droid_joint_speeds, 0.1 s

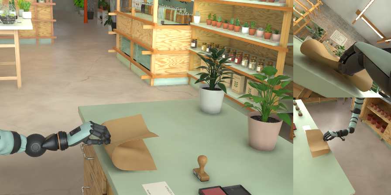R joints -48 -7 79 49 17 14, 454 177 952, 85 3 -53, 53 2 85, 0, tips 15 43 122, 21 56 125, 5 56 125, -11 52 121, -29 53 110. Torso joints 428. Base. Camera 236 -981 1482, 29 91 -30, 96 -29 4

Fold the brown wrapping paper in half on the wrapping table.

[-0.37, -0.02, -0.29, 0.43, 0.01, 0.39, 0.99, 0.000, 0.000, 0.000, 0.000, 0.000, 0.000, 0.000, 0.000, 0.000, 0.000, 0.000, 0.000, 0.000, 0.000, 0.000, 0.000, 0.000, 0.000, 0.00]
